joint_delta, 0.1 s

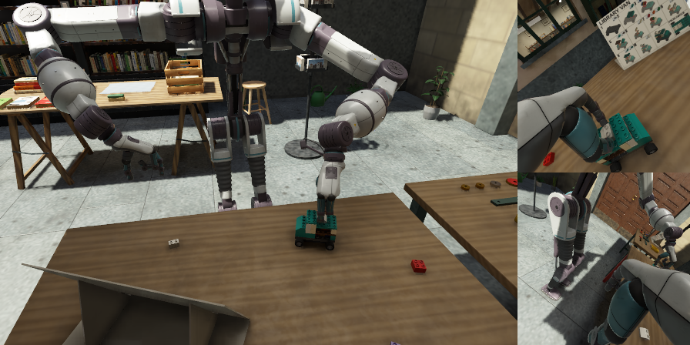R joints 78 98 -110 123 114 -46 -89, 275 -412 144, 1 0 -100, -2 100 0, 59, tips 21 4 153, 21 112 154, 9 55 92. L joints 59 49 -78 107 36 -52 44, 635 131 111, 0 0 -100, -91 41 0, 12, tips 24 -36 152, 28 -80 154, 9 -55 78. Torso joints 567. Base. Camera 1313 -268 723, -83 23 -52, 27 96 -1

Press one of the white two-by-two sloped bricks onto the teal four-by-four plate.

R501500501500500500501501i500500500m500500500 L497500498496498506496488t501470489i501530488m500500500 B500500500
